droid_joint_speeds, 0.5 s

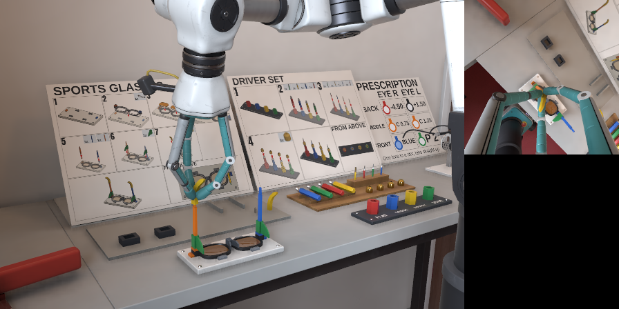R joints 77 -10 -91 90 -117 97 -10, 370 228 122, 26 -6 -96, 31 -94 14, 3, tips 0 -5 199, 10 4 199, -7 4 199. Torso joints 413. Camera -278 584 369, 81 -54 -24, -55 -83 0

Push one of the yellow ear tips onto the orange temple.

[0.01, 0.01, -0.01, 0.02, 0.00, -0.03, -0.07, 0.96, 0.000, 0.002, -0.002, -0.002, -0.003, -0.002, 0.004, -0.001, 0.000, 0.000]
